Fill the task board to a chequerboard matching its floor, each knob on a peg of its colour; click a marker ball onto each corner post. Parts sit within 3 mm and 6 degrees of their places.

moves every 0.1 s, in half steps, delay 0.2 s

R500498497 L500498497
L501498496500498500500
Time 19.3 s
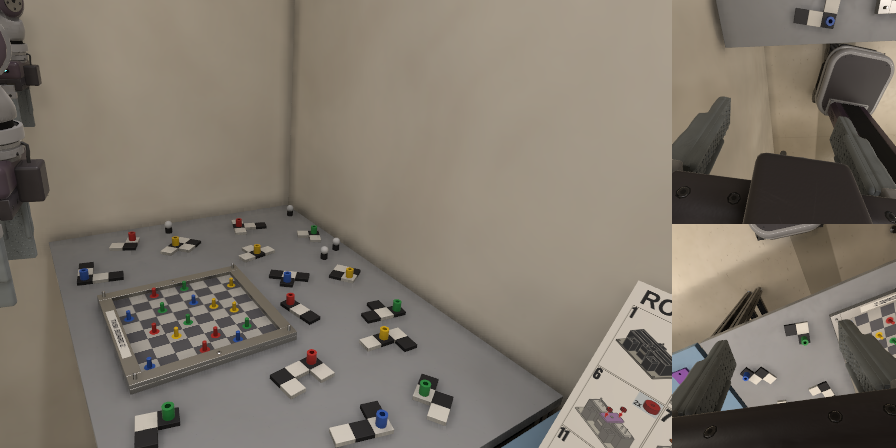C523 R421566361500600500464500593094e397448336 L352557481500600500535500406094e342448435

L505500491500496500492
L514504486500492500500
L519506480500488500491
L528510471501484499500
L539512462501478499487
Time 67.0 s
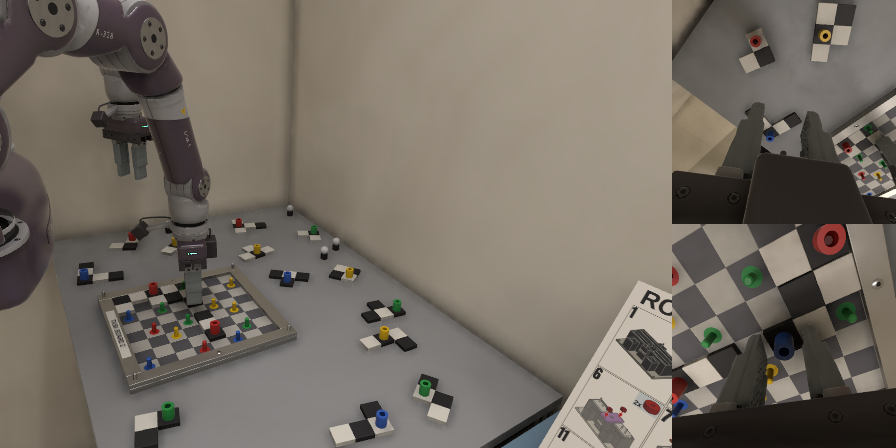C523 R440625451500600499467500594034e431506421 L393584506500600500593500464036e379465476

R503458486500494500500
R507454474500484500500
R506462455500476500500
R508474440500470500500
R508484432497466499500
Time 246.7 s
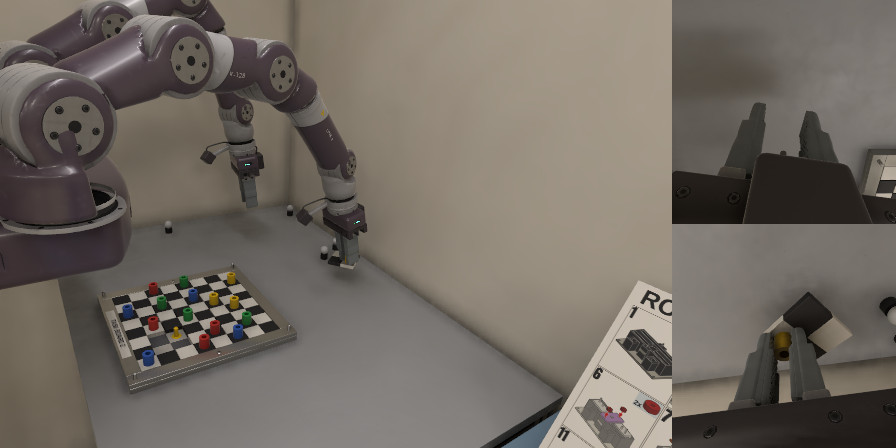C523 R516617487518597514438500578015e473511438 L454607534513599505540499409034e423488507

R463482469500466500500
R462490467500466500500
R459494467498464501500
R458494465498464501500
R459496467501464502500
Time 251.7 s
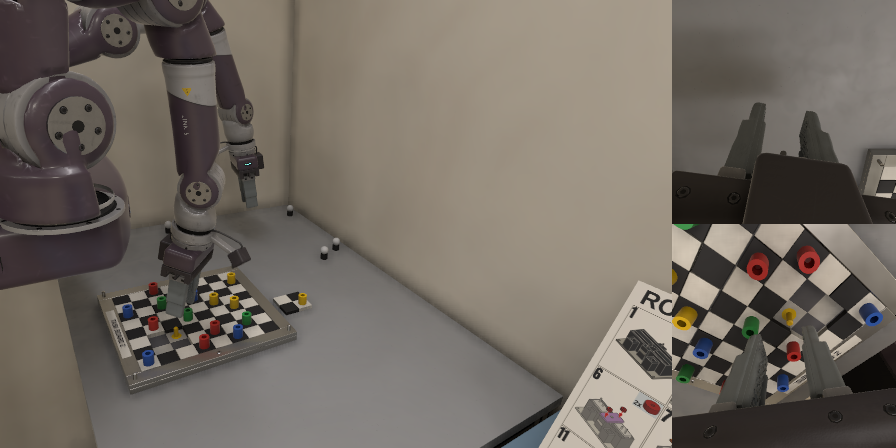C523 R444615427479598504482501402034e448490412 L454607534513599505540499409034e423488507

R536492522499532496500
R536496522499534496500
R536498522499534496500
R536496522497534495500
R537496524497534495500
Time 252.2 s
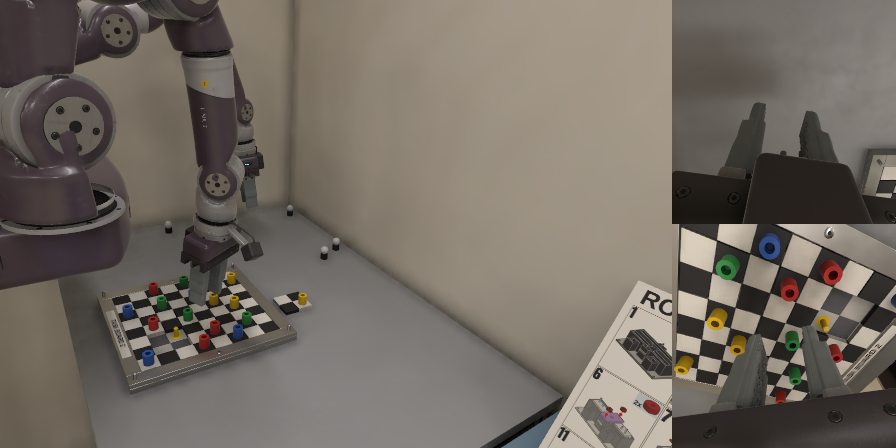C523 R454613433485598509454501411034e452489414 L454607534513599505540499409034e423488507

R537500524498534497500
R539500523498534497500
R538500521497534495500
R536500522497534495500
R534500523498534497500
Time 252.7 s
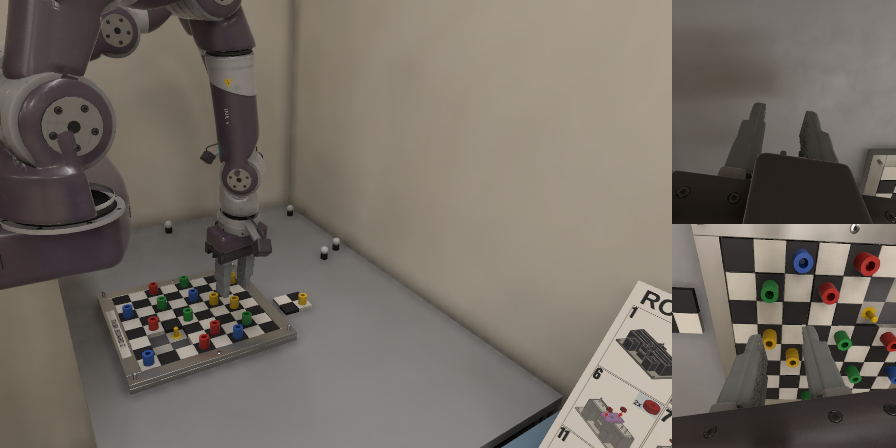C523 R465613440492599509427500432034e459488421 L454607534513599505540500409034e423488507

R536498522498534497500
R540498521496534498500
R539498520496534498500
R538498521496534498500
R536498522496534498500
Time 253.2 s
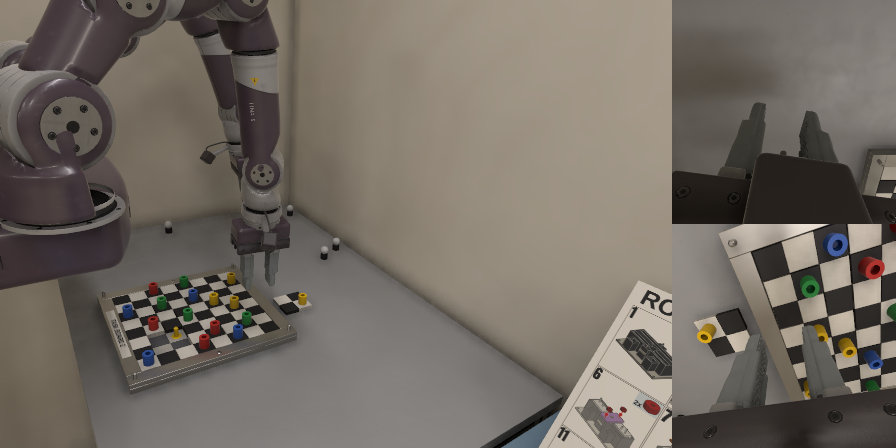C523 R475613446496600507409500459034e467488429 L454607534513599505540500409034e423488507

R536498522496534498500
R535498520498532497500
R533500517498530497500
R530504516496530498500
R528508517497528499500
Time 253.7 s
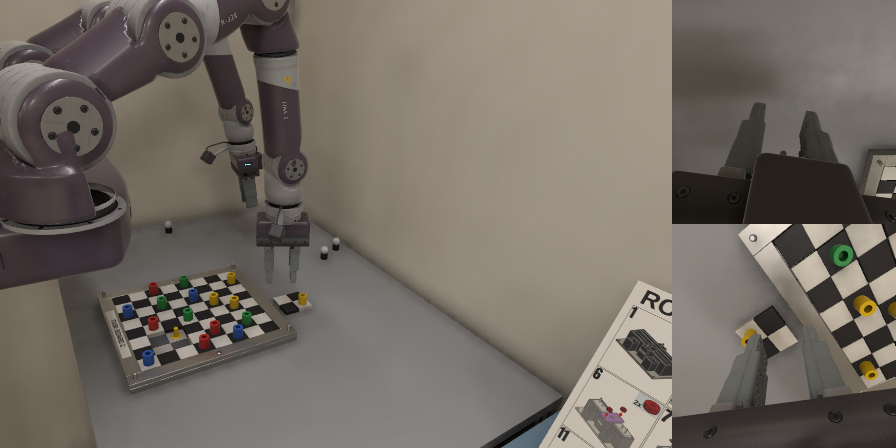C523 R485613452500600504401500489034e472489434 L454607534513599505540499409034e423488507

R525510517497524499500
R523512514497522499500
R520518513499522498500
R519526511499518498500
R514530507500512500500
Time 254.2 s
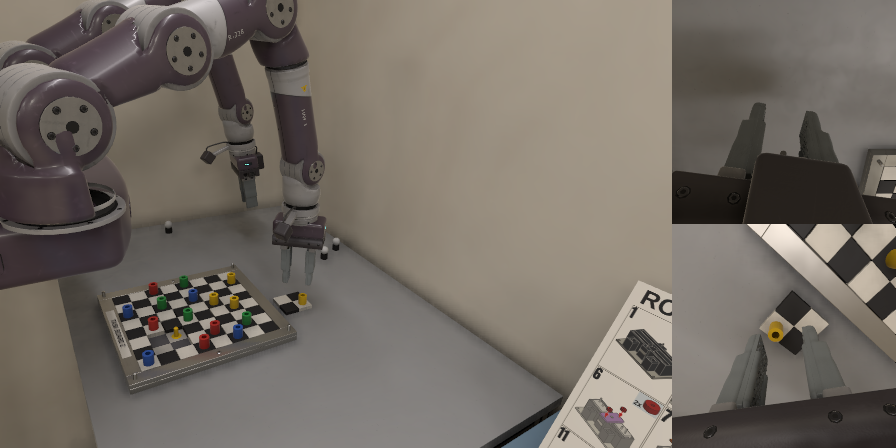C523 R492617457500600500401500513034e474496436 L454607534513599505540499409034e423488507

R508532502500506500500
R503530501
R499526498
R498520497
R498516497
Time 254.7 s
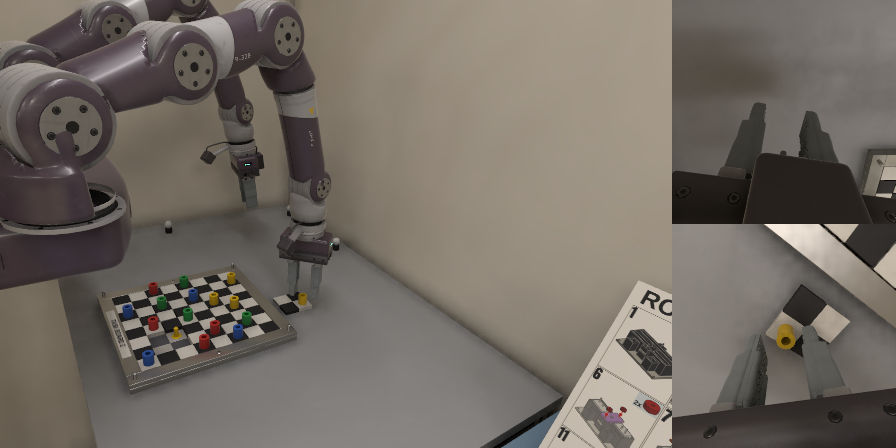C523 R494626458500600499402500519034e476504438 L454607534513599505540499409034e423488507

R498510497
R498506497
hold
hold
R499498498500502500466
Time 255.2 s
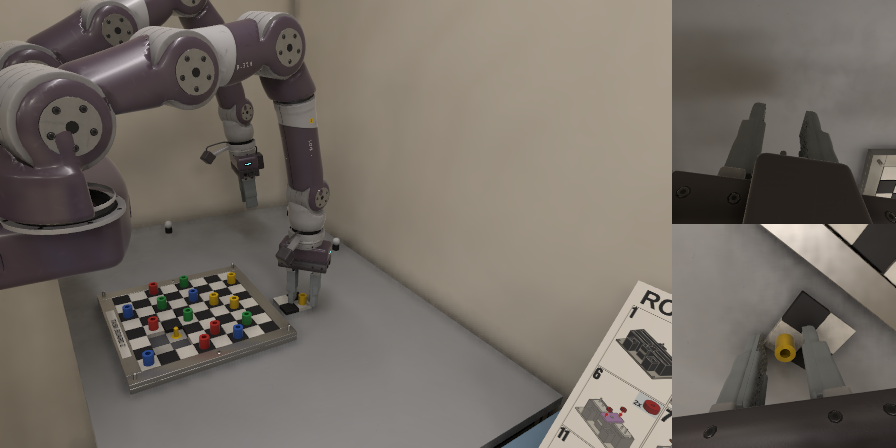C523 R494629458500600500402500519034e477507438 L454607534513599505540499409034e423488507

hold
hold
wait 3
R499494498
R498488497
R498482497
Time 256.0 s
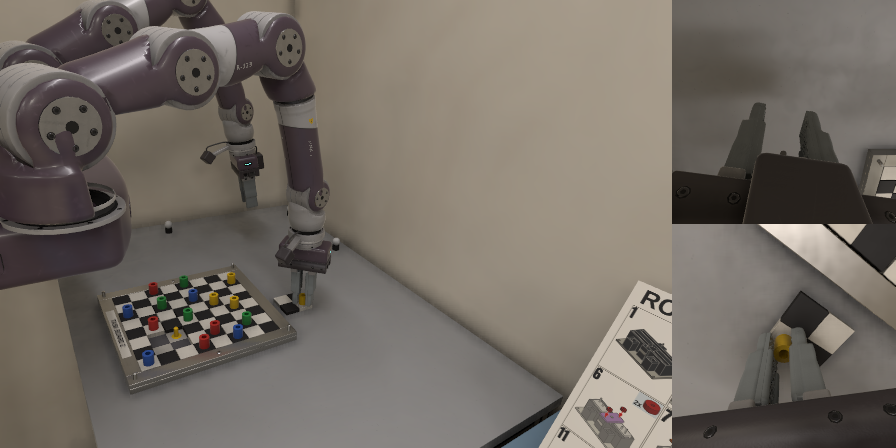C523 R494629458500600499402500520015e477507438 L454607534513599505540499409034e423488507

R498476497
R498468497500498500500
R497464495500496500500
R487460492500490500500
R479460485500484500500
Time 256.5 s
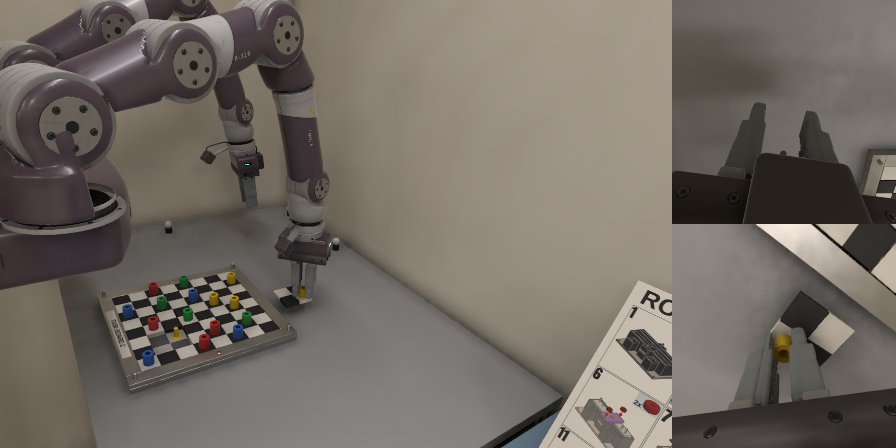C523 R494623457500600500402500519015e475500437 L454607534513599505540499409034e423488507

R471468481500478500500
R467478479498474501500
R469484477498472501500
R469490477500474500500
R469492477500474500500
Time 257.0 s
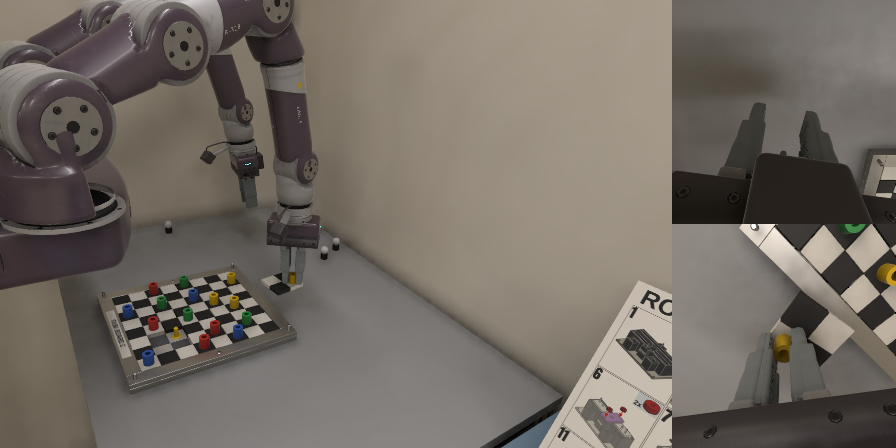C523 R487615453501600500400501499015e471491435 L454607534513599505540499409034e423488507

R468494476498472501500
R466498477499472503500
R467498479501474502500
R468498476500474500500
R466500477500472500500
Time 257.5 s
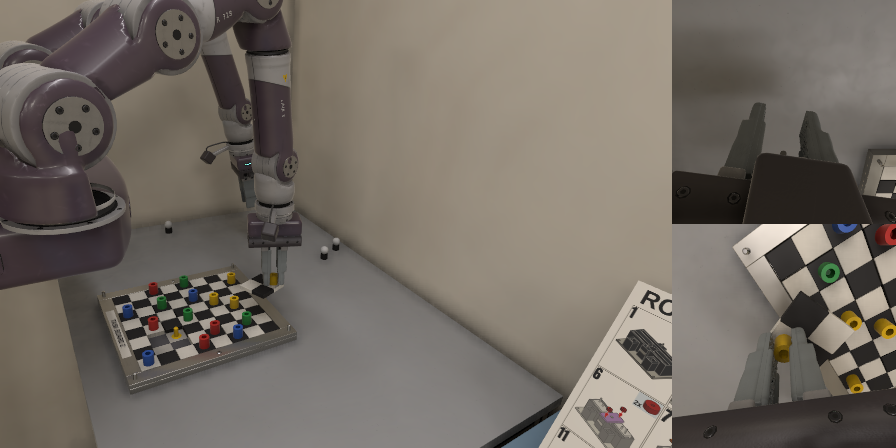C523 R478613448500600500404500473015e468488435 L454607534513599505540499409034e423488507

R465500480500472500500
R466498477498474501500
R468498476500474500500
R469500475500474500500
R469498475499472498500
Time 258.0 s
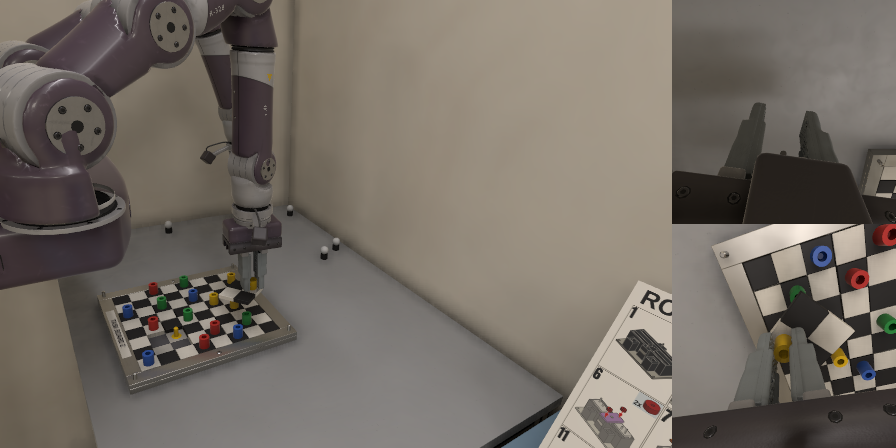C523 R470613442500600500413500451015e465487436 L454607534513599505540499409034e423488507

R469498477500472500500
R467498479500474500500
R464496478498474501500
R466496477500472500500
R468498476500472500500
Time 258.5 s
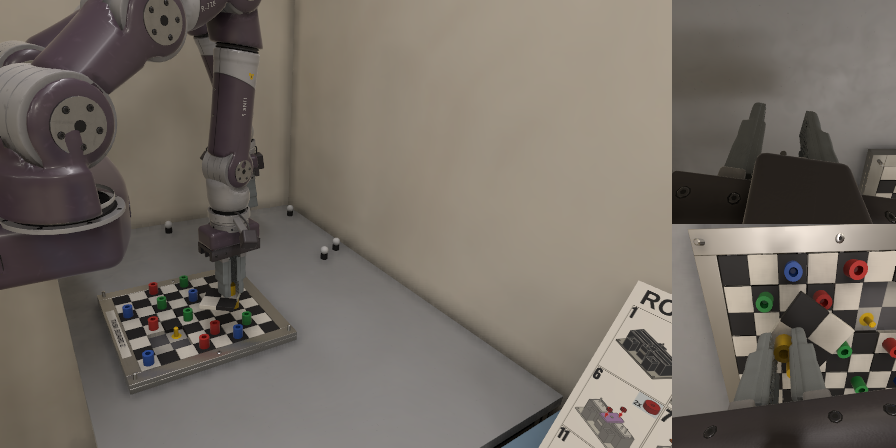C523 R460613436501600500430500428015e460486438 L454607534513599505540499409034e423488507

R467500479500474500500
R465500480500474500500
R465502480499474503500
R465502480499474503500
R468502480500474500500e473510503 Le500500500
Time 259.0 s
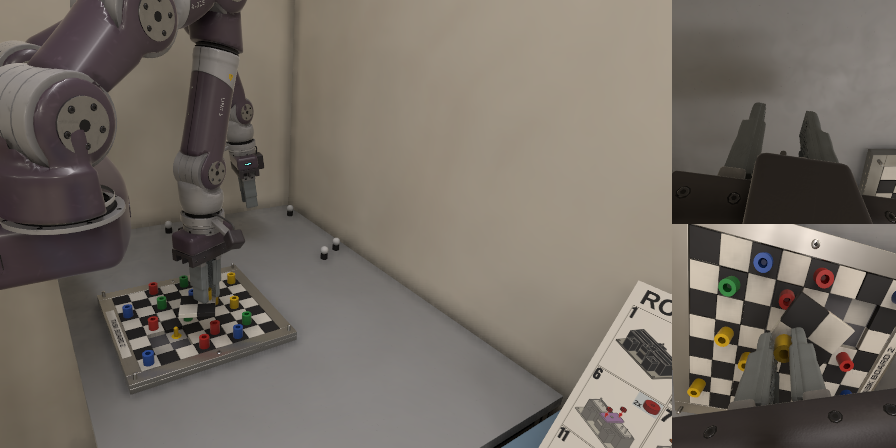C523 R451613431501600500452500412015e454487441 L454607534513599505540499409034e423488507

R471504481500476500500e472510501
R474506481500478500500e479512504 Le500502500
R479508485500480500500
R483512485500484500500
R486514485501486502500
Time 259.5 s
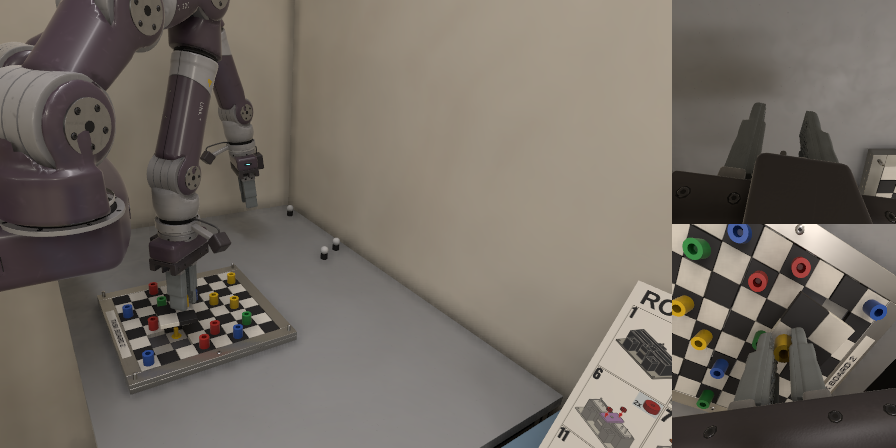C523 R443615426501600500474500404015e447491443 L454607534513599505540499409034e423488507

R490516492
R495518496500498500500
R499514498
R500510500
hold
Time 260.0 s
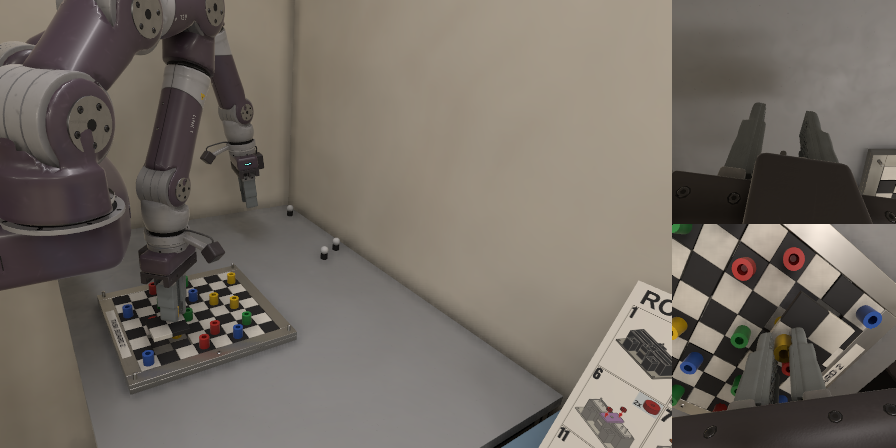C523 R440620424501600500482500402015e446497446 L454607534513599505540499409034e423488507

hold
hold
R501500497
R501502497
R501504497
R501506497
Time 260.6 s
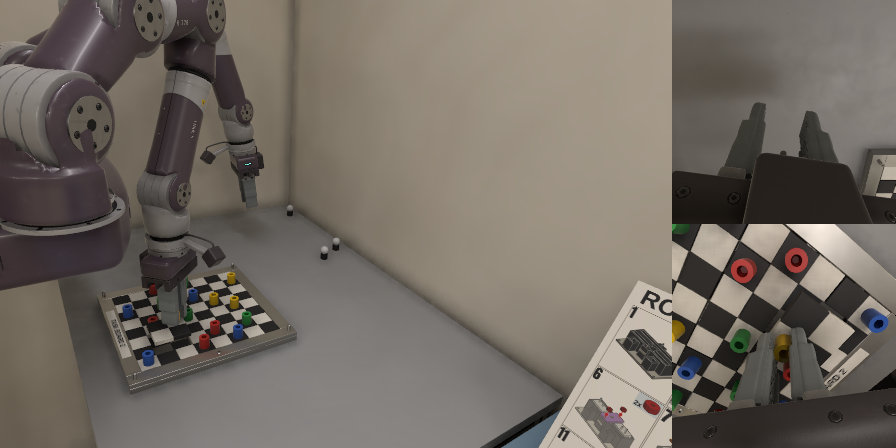C523 R440621424501600500481500402015e446498446 L454607534513599505540499409034e423488507

R501506497
R498506497
R498506497
R501506497
R501506497
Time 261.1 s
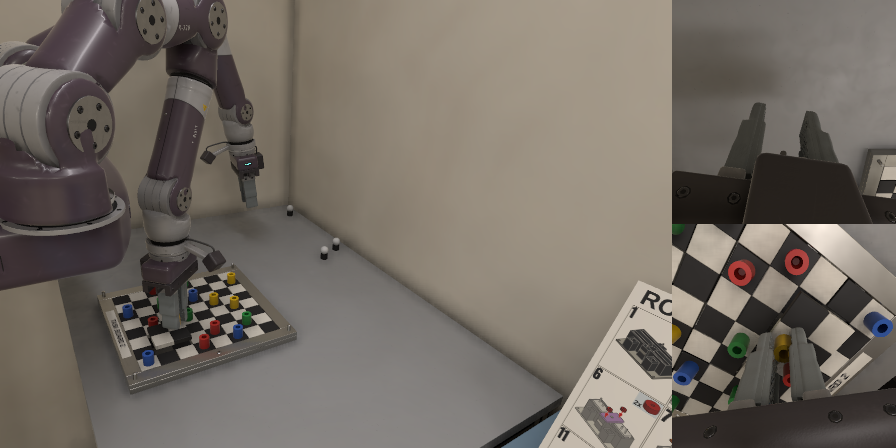C523 R440623424501600500481500402015e447500447 L454607534513599505540499409034e423488507

hold
R499500496
hold
hold
R498500497
hold
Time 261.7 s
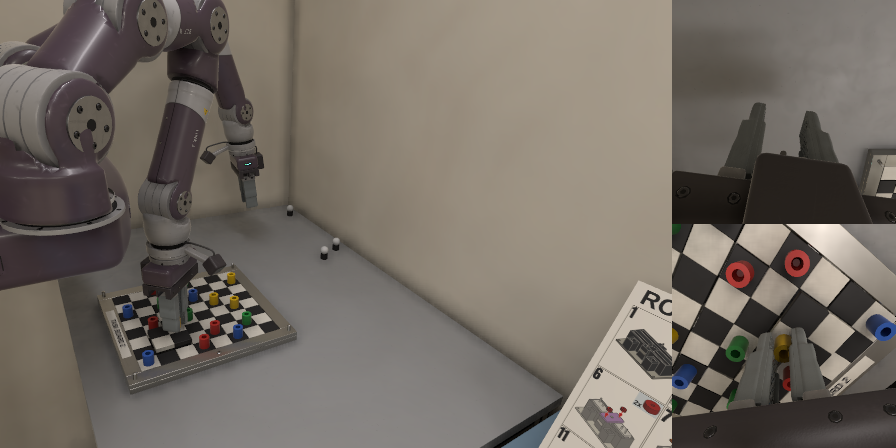C523 R441624424501600500481500402015e447502447 L454607534513599505540499409034e423488507

R499502498
R499504498
R499504498
R499504498
R499506498
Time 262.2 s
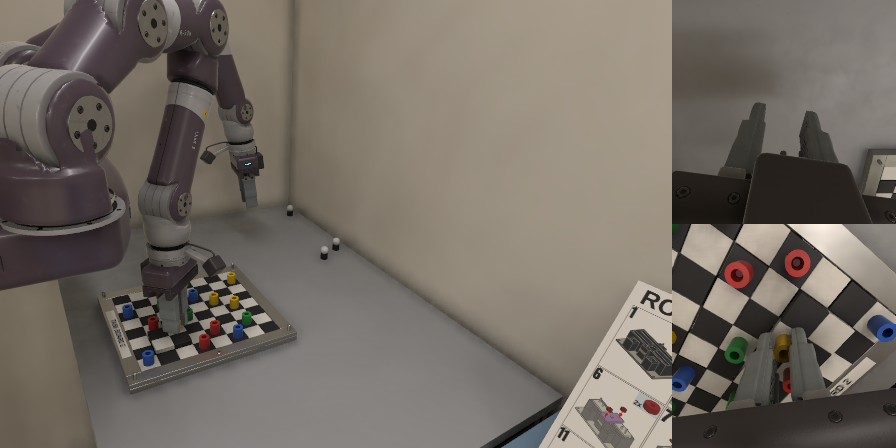C523 R440625424501600500481500402015e447503448 L454607534513599505540499409034e423488507

R499506498
R499504498
hold
hold
hold
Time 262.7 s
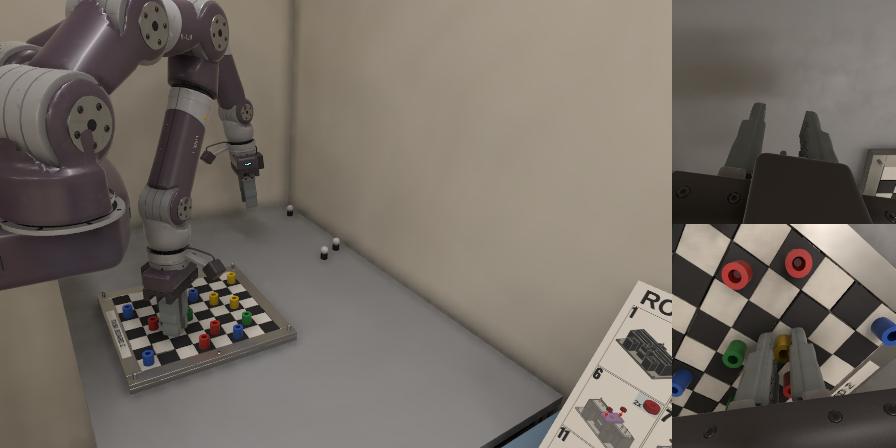C523 R440627424501600500481500402015e447504448 L454607534513599505540499409034e423488507

R499502496
R499504496500502500514
R498502497500502500512
hold
hold
hold
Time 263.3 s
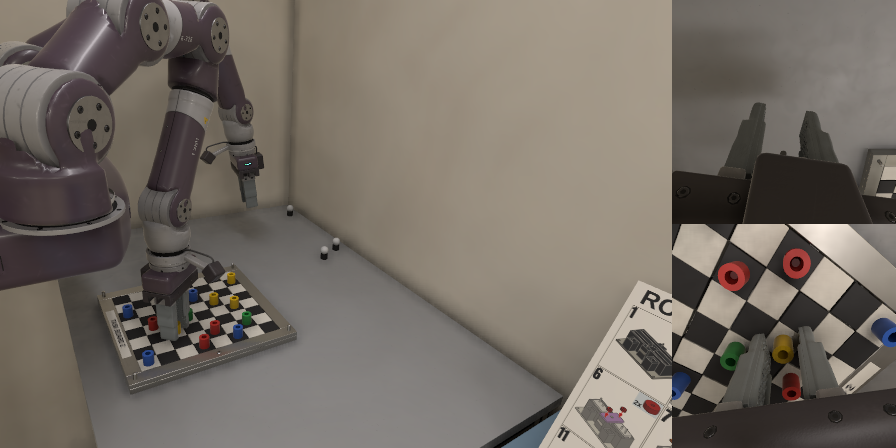C523 R440627424501600500481500402027e447505448 L454607534513599505540499409034e423488507

hold
R502492499
R502484499
R499474496
R499464496500500500506
R510456493500502500500
R526452488500506500500
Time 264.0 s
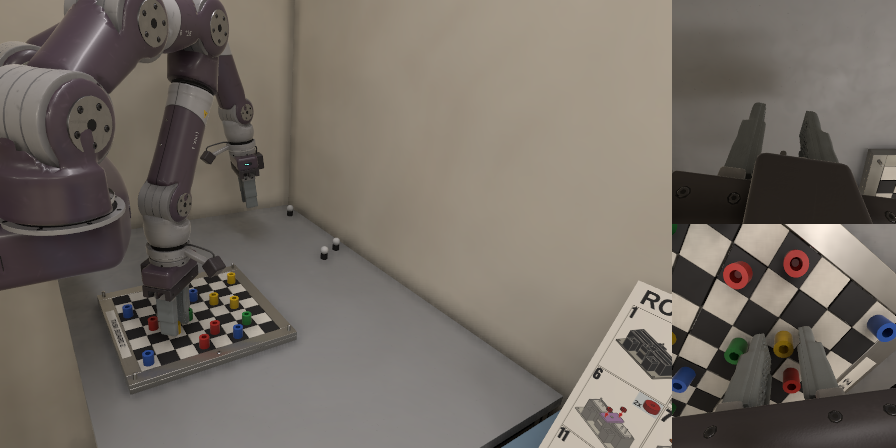C523 R440623424501600500481500402027e447499446 L454607534513599505540499409034e423488507

R543448482500510500500
R557446477500512500500e555432423 Le500498500
R565446472500516500500e550432408
R569444467499518498500e539432403
R568442465499518498500e527436406
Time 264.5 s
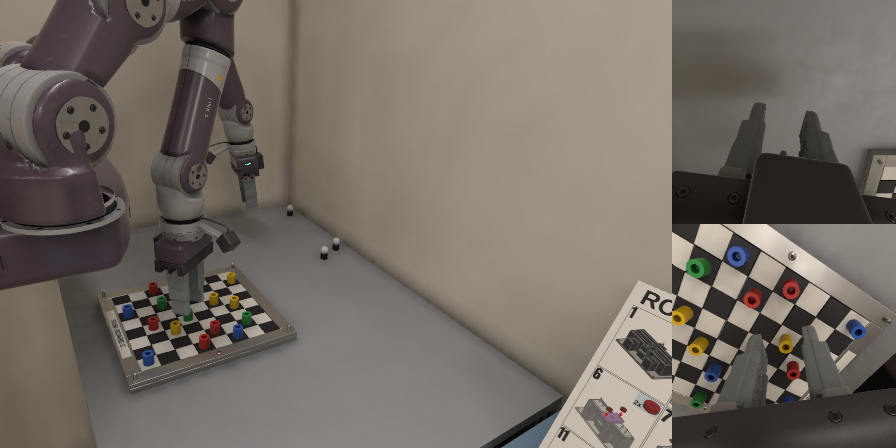C523 R451609420500600501473501404033e459481429 L454607534513599505540499409034e423488507

R565442465497518499500
R563444461497518499500
R559446459500518500500
R552452459500516500500e508460442
R542460458500514500500e505470453
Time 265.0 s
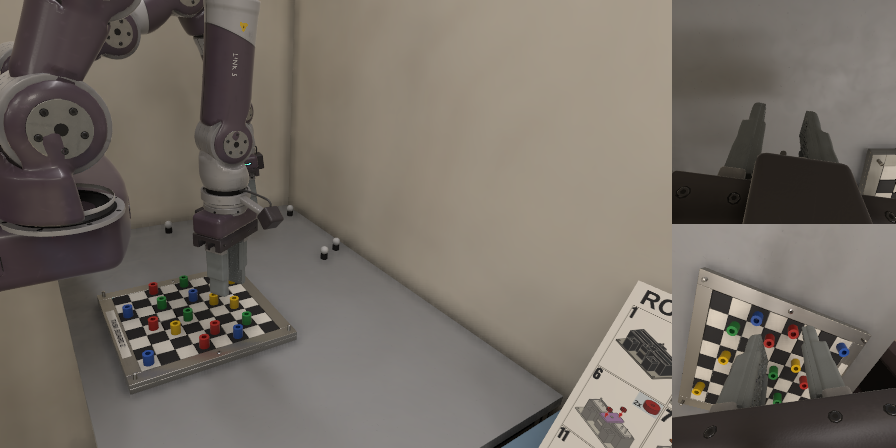C523 R470593410500600500457500410033e463464403 L454607534513599505540499409034e423489507

R540462455497516499500e489476450
R544454450497518499500e467478445
R542448447499516498500e461478447
R535450448500516500500
R530454451498516501500
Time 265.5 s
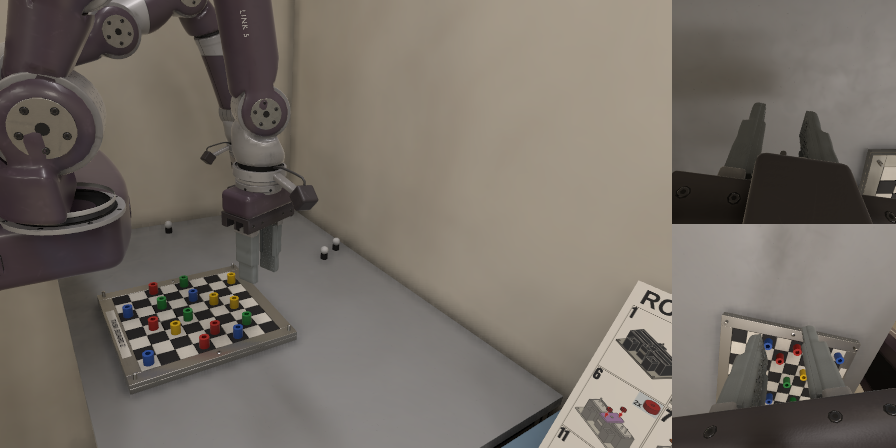C523 R483580399500600501443501418033e457457389 L454607534513599505540499408034e423489507

R525460455497514499500
R520464458497512499500
R515466461498510501500
R511470466498508501500
R510474472497508499500
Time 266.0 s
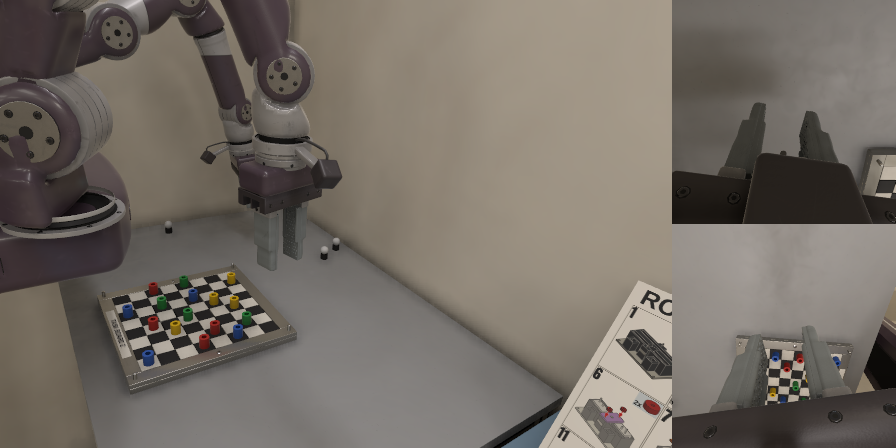C523 R490568386500600501433501426033e450453381 L454607534513599505540499409034e423489507

R508476476499506498500
R504482481500506500500
R505488485
R503492491498502501500
R501496494
